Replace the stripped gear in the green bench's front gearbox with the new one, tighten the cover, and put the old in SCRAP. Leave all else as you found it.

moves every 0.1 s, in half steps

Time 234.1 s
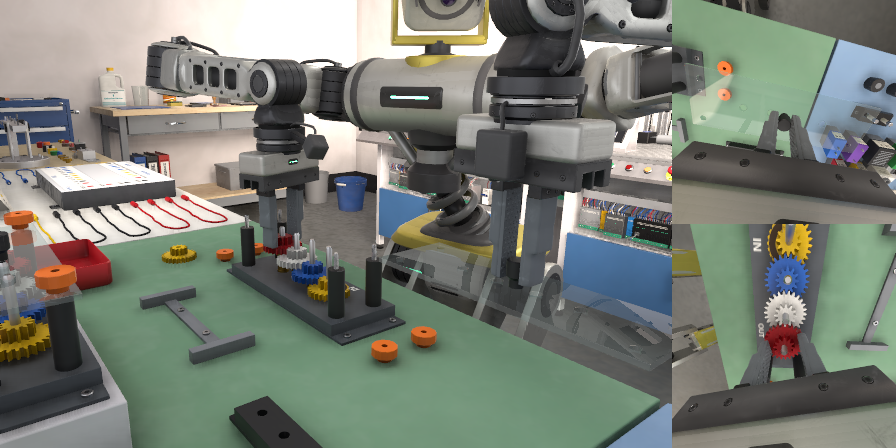C515 R479558436500600500437500422038e430497488 L536542357500600501558501419017e606492373

hold
hold
hold
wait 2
R499482502
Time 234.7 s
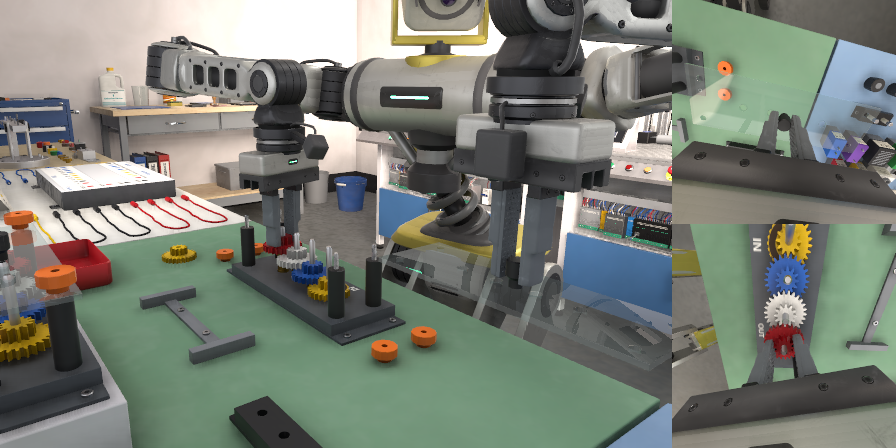C515 R479557436500600500437500422026e430497488 L536542357500600501558501419017e606492373

R499462502
R500442500e506462505
R498434499502502501500e507460504
R491448492500508500500
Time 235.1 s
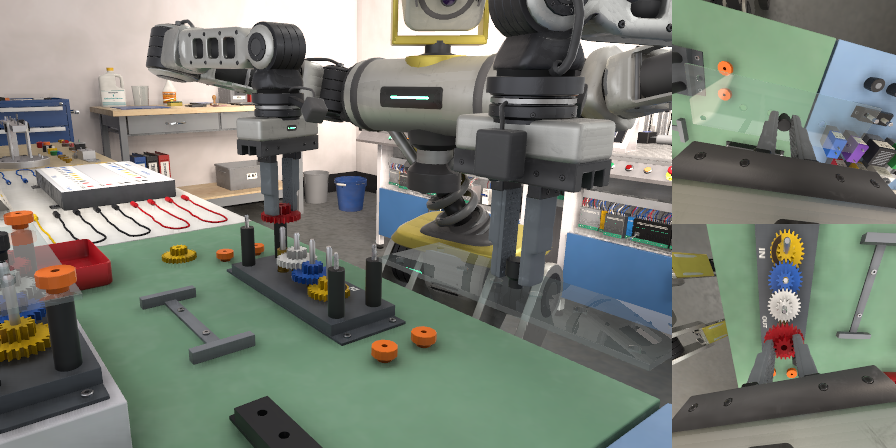C515 R479545435500600500436500423026e431491489 L536542357500600501558501419017e606492373

R480476486500514500500
R460504469500518500500
R441526455500520500500
R438550453500520500500
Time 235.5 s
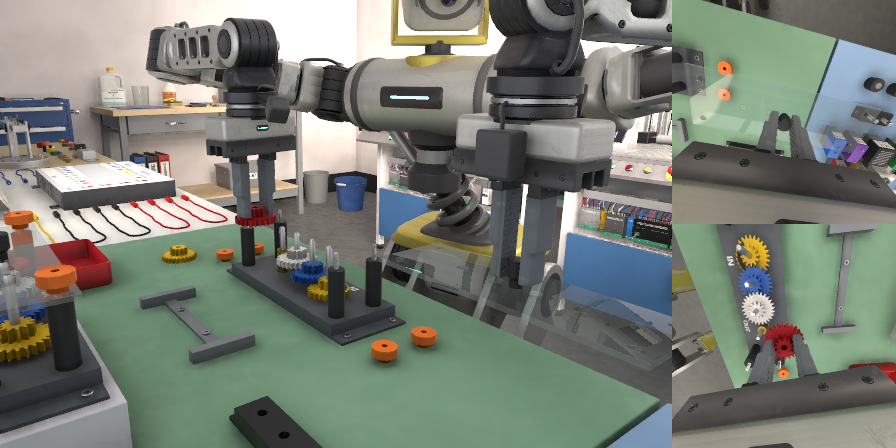C515 R471546429501600500428501431026e430492489 L536542357500600501558501419017e606492373

R444566458499520502500
R460576469499516502500
R476578482499514502500
R490570494
